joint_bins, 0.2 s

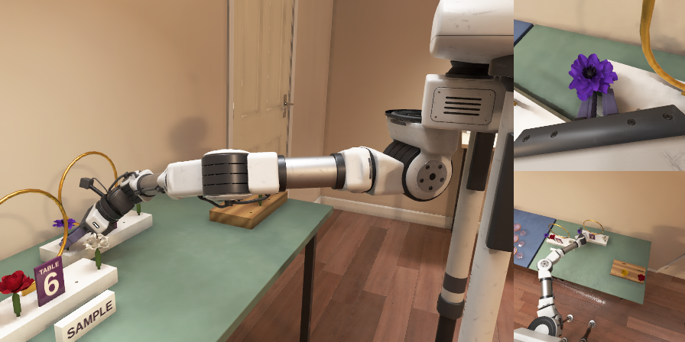R joints -34 91 110 68 138 57 -89, 1018 109 878, 69 39 -61, 50 -87 1, 10. Torso joints 651. Base. Camera 255 848 1342, 33 -90 -27, -94 -35 2

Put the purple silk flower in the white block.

128 128 128 128 129 128 128 66 128 128 128 128
